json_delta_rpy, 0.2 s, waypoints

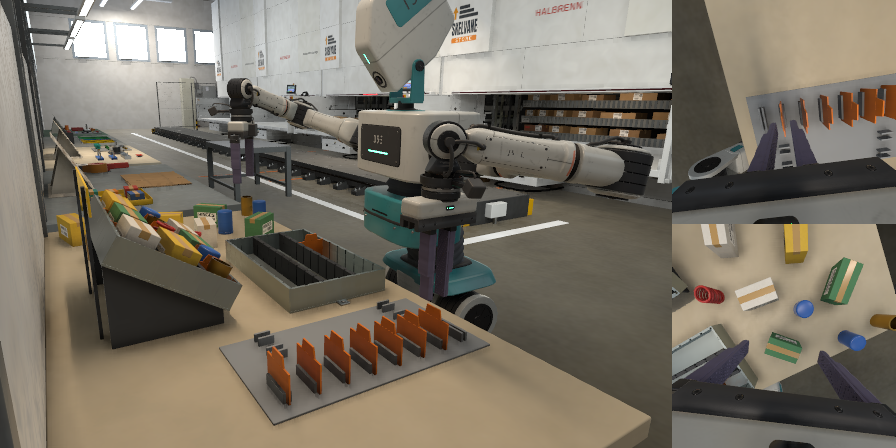R 412 -367 1037, 0 0 -100, -50 -87 0, 128. L 276 438 944, 1 0 -100, 99 11 0, 24. Base. Camera 747 1058 1259, -40 -88 -25, -91 41 1

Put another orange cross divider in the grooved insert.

{"right": {"position": {"x": -0.1, "y": 0.0, "z": -0.2}}, "left": {"position": {"x": -1.6, "y": 0.3, "z": -19.1}, "rotation": {"roll": 0.0, "pitch": 0.0, "yaw": 0.2}}, "base": {"forward": -0.1, "left": 0.0, "turn_left": 0.0}}
